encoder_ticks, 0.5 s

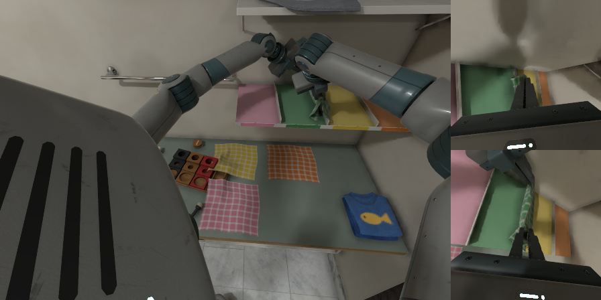R joints 105 7 -93 76 64 -80 33, 819 33 456, 68 -4 -73, 45 -77 45, 12. L joints 90 21 -71 49 87 -46 65, 981 133 451, 71 -47 -52, 28 -48 83, 2. Torso joints 755. Base. Camera 110 -83 834, 57 43 -71, 58 -82 -3
3248,2129,991,2911,2771,1142,2422,12,3067,2292,1241,2603,3033,1530,2783,2,755,0,0,2048

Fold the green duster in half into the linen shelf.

3234,2100,975,2926,2741,1128,2461,7,3062,2321,1227,2637,3018,1499,2792,1,755,0,0,2048
